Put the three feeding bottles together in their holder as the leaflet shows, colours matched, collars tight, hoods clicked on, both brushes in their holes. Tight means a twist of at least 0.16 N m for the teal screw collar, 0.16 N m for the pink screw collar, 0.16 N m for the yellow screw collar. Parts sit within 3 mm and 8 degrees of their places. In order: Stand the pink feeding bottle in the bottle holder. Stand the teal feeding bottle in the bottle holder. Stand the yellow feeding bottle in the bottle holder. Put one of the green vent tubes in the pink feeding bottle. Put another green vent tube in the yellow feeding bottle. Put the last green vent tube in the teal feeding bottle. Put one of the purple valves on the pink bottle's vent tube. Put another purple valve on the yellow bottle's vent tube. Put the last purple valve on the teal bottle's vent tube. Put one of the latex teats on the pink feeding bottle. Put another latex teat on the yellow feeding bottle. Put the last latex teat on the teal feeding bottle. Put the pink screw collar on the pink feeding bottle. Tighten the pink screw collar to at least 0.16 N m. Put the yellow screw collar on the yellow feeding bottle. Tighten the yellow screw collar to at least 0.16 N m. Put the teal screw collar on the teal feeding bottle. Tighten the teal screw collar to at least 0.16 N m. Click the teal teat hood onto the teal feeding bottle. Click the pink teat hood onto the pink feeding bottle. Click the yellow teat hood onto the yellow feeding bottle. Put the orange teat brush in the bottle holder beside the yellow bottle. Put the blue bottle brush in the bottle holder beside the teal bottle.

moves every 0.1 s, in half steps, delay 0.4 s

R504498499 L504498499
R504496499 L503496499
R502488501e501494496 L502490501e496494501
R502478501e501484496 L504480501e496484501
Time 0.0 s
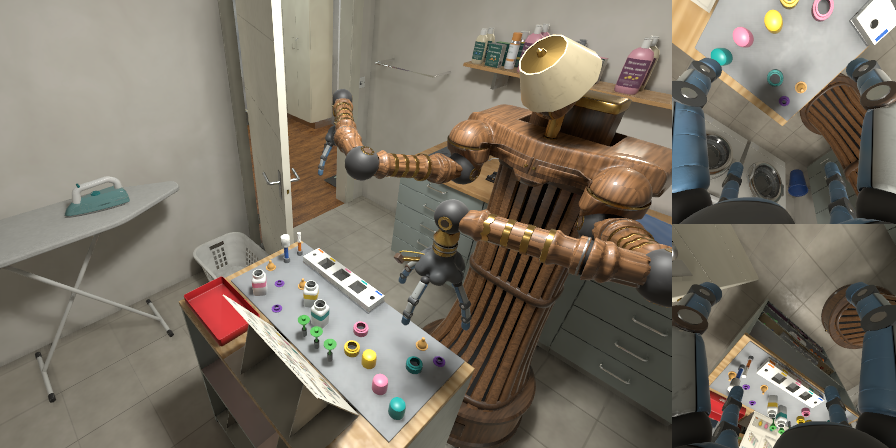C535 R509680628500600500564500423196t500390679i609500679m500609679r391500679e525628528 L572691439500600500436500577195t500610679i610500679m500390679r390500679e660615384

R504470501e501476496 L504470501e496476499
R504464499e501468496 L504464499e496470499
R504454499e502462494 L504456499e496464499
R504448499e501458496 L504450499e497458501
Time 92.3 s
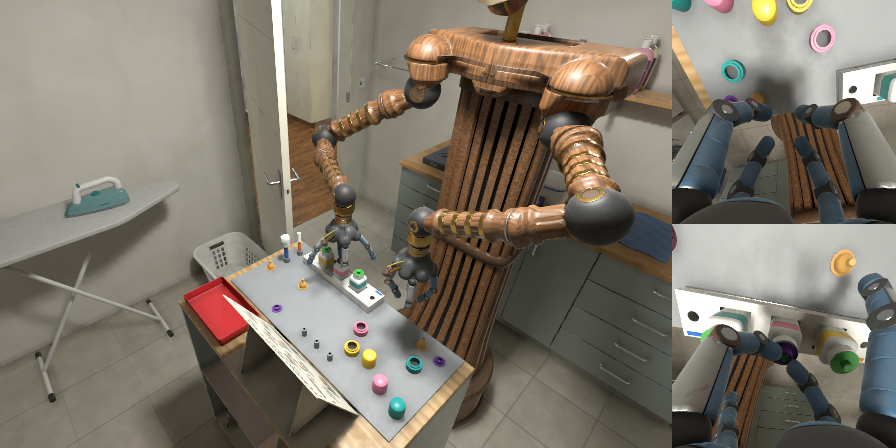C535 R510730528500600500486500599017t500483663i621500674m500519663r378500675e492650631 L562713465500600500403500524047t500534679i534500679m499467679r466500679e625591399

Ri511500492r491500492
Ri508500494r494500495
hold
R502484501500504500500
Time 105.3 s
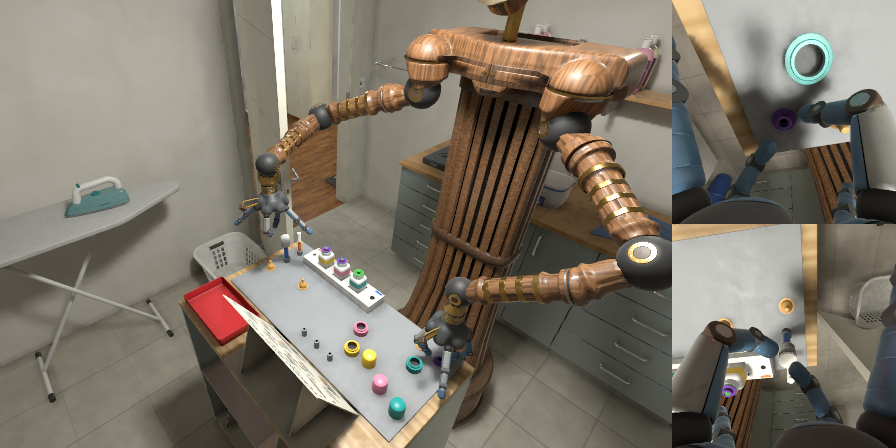C535 R444713549500600500516500599026t500477663i647500657m500523663r356500659e488632644 L589752438500600500403500524045t500537668i645500658m500473663r356500659e660617396

Lt500506502i494500505m500505498r502500502
Lt500502499i501500499m500500501r498500498
L501502498t500496498m500499501
L499510497t500493497i501500499m500501499r498500498
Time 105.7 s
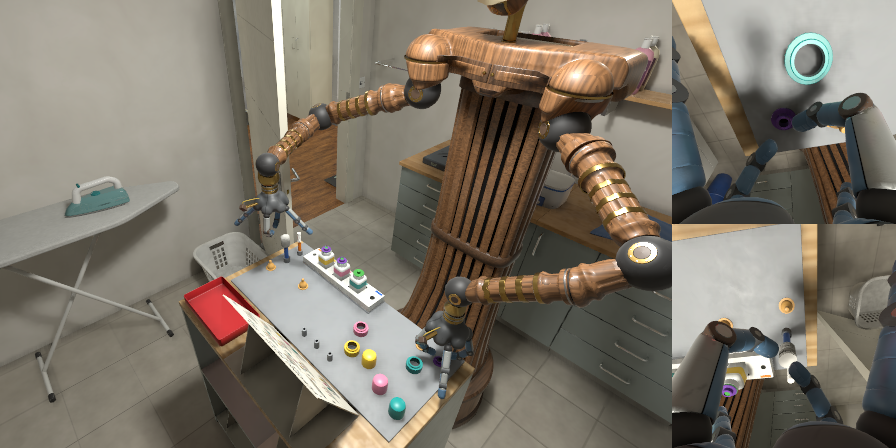C535 R444713549500600500516500599026t500477663i646500658m500523663r356500659e488632644 L589752439500600500403500524035t500528664i645500658m500474663r356500659e660617396

L498514499t500497499i502500499m500499500r497500497
L500512500m500500499e502522507
L503512499t500499501m500498501r495500496e514530509
L503516499e517534511
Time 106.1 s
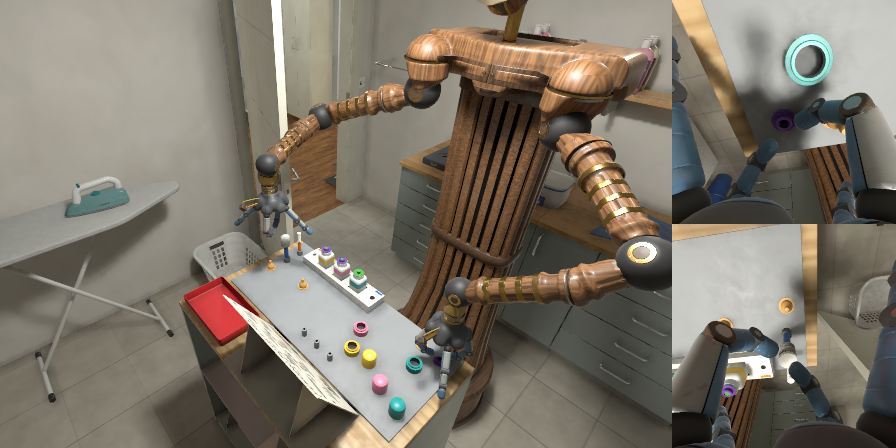C535 R444713549500600500516500599026t500477663i646500658m500523663r356500659e488632644 L589753438500600500403500524033t500529663i645500658m500475663r357500660e659618397

L503514499r497500497e509528510
L503506499t500499500e502514505
L502502501
R502498501
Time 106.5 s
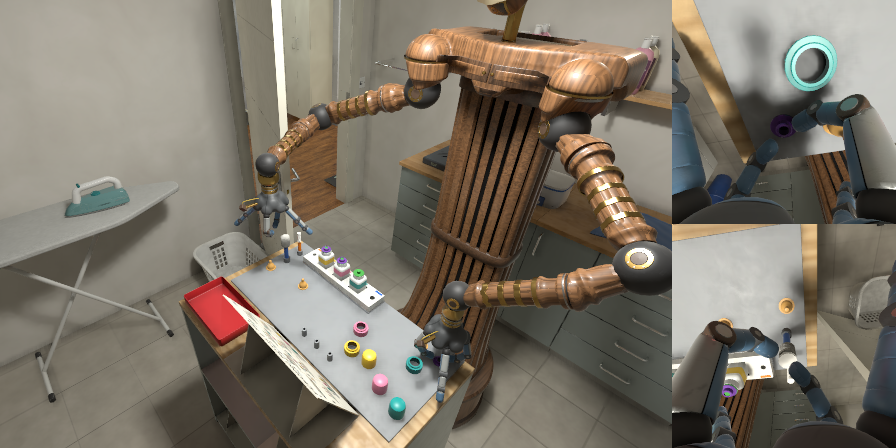C535 R444713549500600500516500599026t500477663i646500658m500523663r356500659e488631644 L588756438500600500403500524032t500527663i646500657m500475662r356500659e661621398

hold
Lt500495500m500505500
hold
Lt500495500m500505500
Lt500495500m500505500
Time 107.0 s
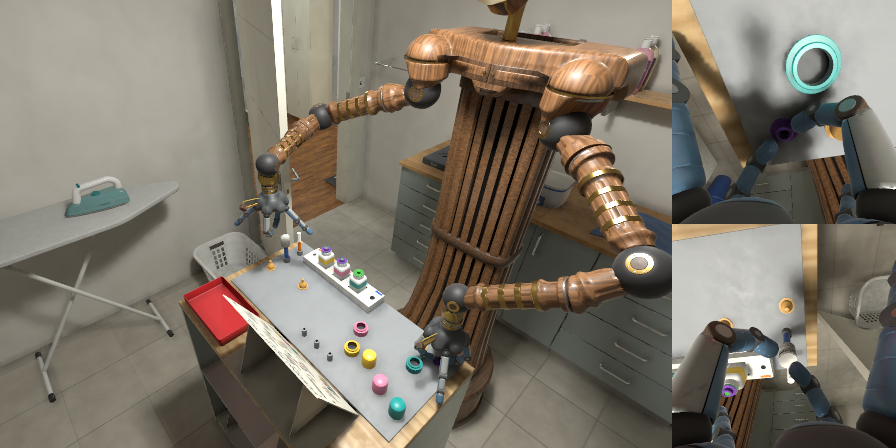C535 R444713549500600500516500599026t500477663i646500658m500523663r356500659e488631644 L588757438500600500403500524031t500526663i646500657m500474663r354500657e663625399

Lt500495500m500505500
Lt500495500m500505500
Lm500502500
Lt500498498i498500501m500503497r502500502
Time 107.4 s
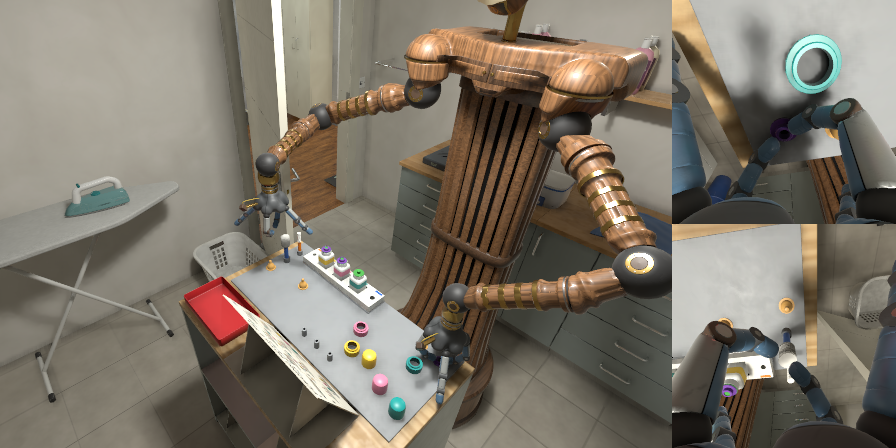C535 R444713550500600500516500599026t500477663i646500658m500523663r356500659e488631644 L588757438500600500403500524020t500519663i646500657m500480663r354500657e663625399

Lt500497496i494500505m500506495r507500506
Li492500506
L499488504t500496497i492500506m500507496r508500506
L493464512i492500506m500506497r508500506
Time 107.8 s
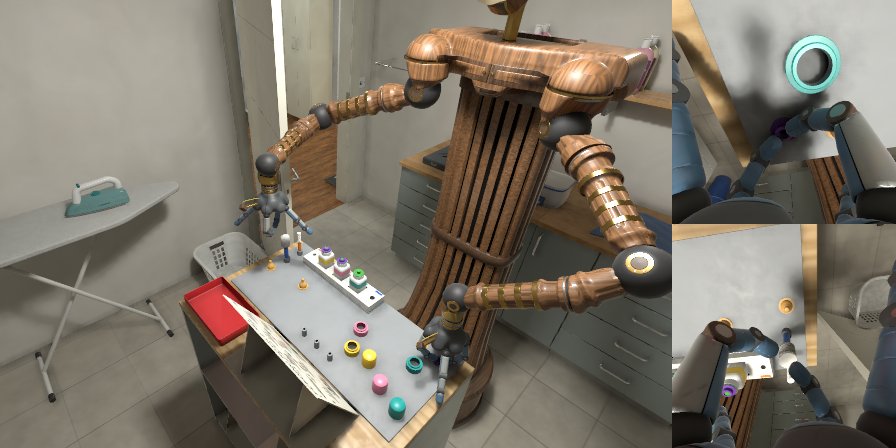C535 R444713550500600500516500599026t500477663i646500658m500523663r356500659e488631644 L588757438500600500403500524015t500517664i646500658m500482664r354500657e663625399

L482446527i492500506r508500506
L467436543i492500505r508500505
L457432553t500496498i492500505m500507496r508500505
L455432554i492500505r508500505
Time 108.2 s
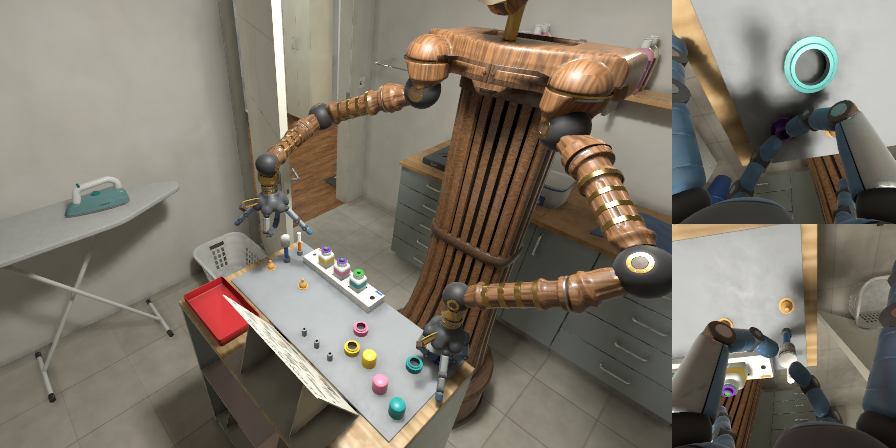C535 R444713549500600500516500599026t500477663i646500658m500523663r356500659e488631644 L587754439499600500403499524015t500517663i636500665m500482663r363500665e663623398

L455434558i493500504r508500504
L455436560501500498500
L452442561
L449452564
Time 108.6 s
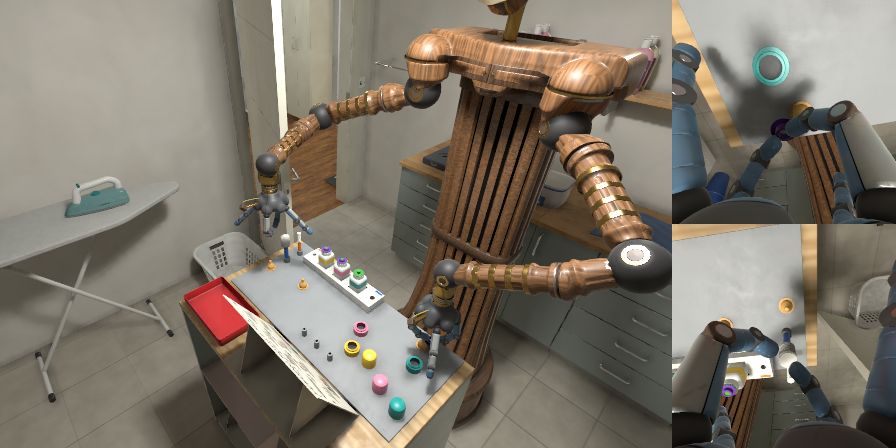C535 R444713550500600500516500599026t500477663i646500658m500523663r356500659e488631644 L580741448499600500403499524015t500517663i628500670m500482664r372500671e657620397

L448462568
L444476571
L441488574
L440494576
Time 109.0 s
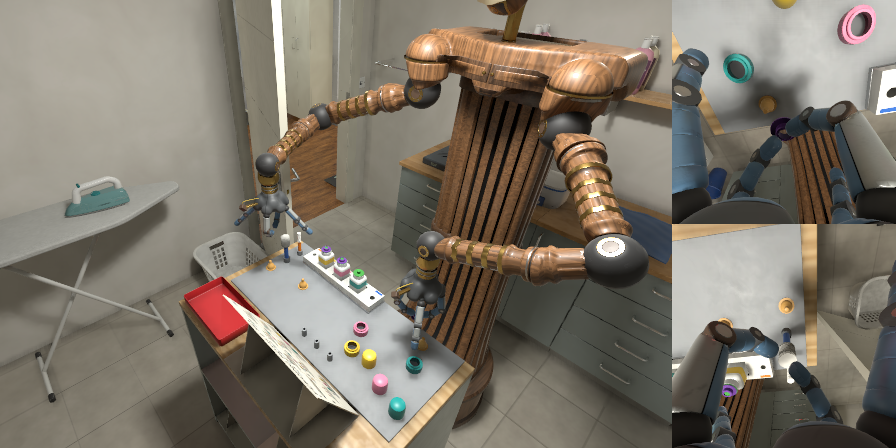C535 R444713550500600500516500599026t500477663i646500658m500523663r356500659e488631644 L569728461500600500403500524015t500517664i622500674m500482664r379500674e643617398

L440494576
L440496576
L439496574
L441494574e424522556
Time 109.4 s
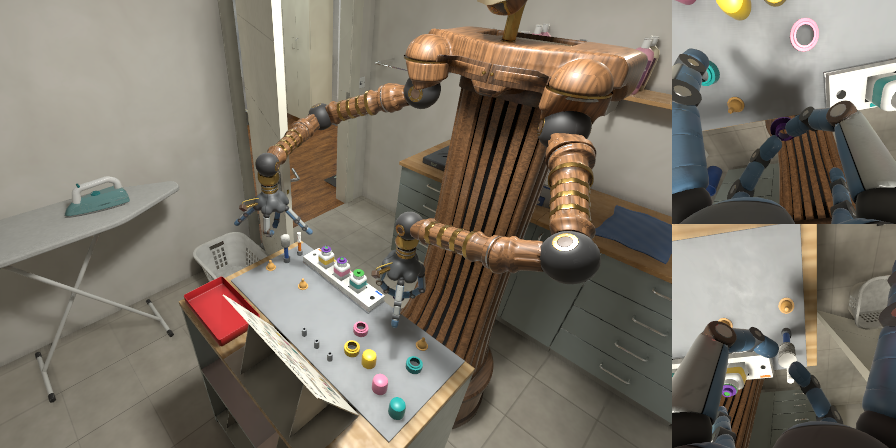C535 R444713550500600500516500599026t500477663i646500658m500523663r356500659e488631644 L555723477501600500403501524015t500517664i622500674m500482664r379500674e624620403

L440494576
L440496576
L448502568
L463514548
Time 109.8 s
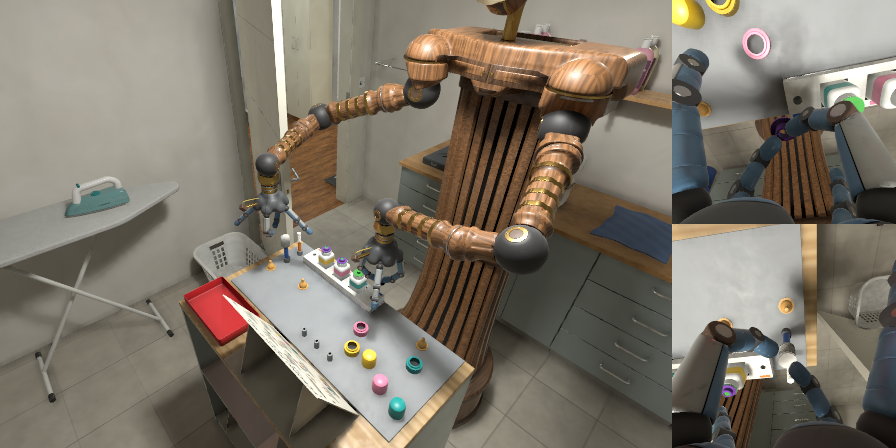C535 R444713550500600500516500599026t500477663i646500658m500523663r356500659e488631644 L541722494501600500403501524015t500517664i622500674m500482664r379500674e605624414

L480518525
L495514509
L502508501
hold
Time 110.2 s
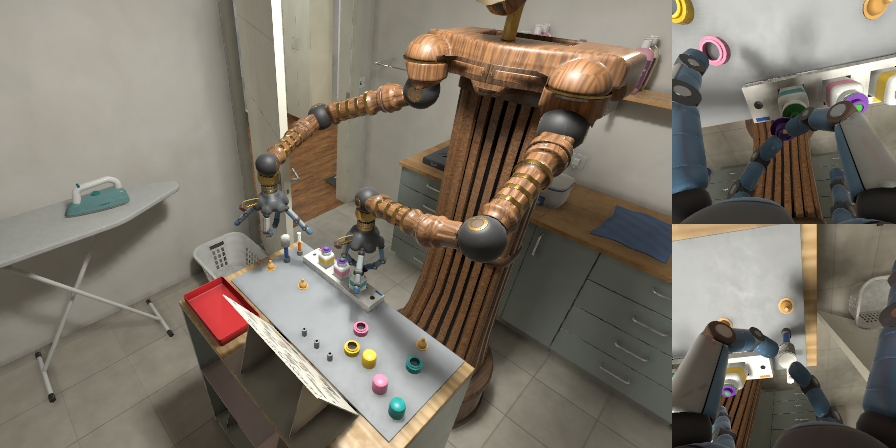C535 R444713550500600500516500599026t500477663i646500658m500523663r356500659e488631644 L527723511501600500403501524015t500517664i622500674m500482664r379500674e587628430

L504500499
hold
hold
hold
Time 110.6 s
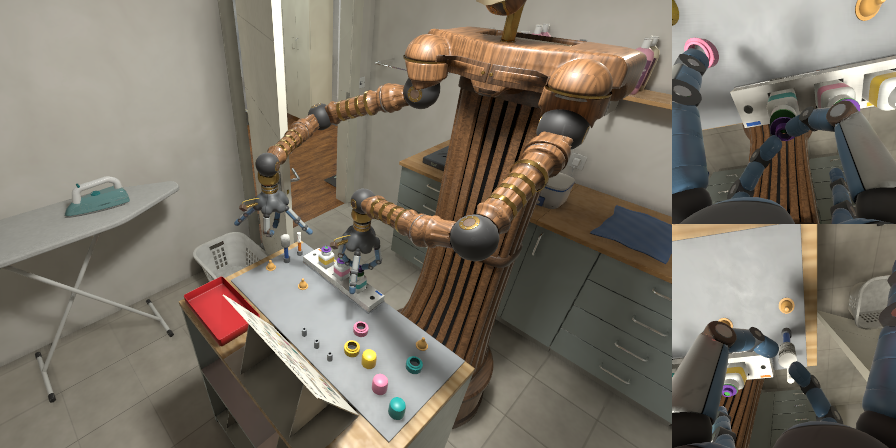C535 R444713549500600500516500599026t500477663i646500658m500523663r356500659e488631644 L526726512501600500403501524015t500517664i622500674m500482664r379500674e586629431

L501500498
L501502496
L503504499
L503506499
